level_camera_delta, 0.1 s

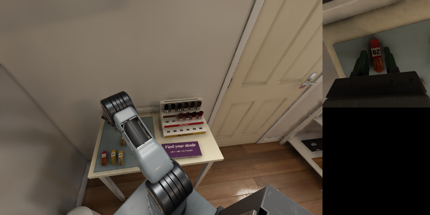R -314 743 613, -3 90 44, 100 0 7, 36. Base. Head -48 44. Camera 783, 0 70 72, 100 0 0

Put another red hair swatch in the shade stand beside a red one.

R500511500500501501500 B500500500
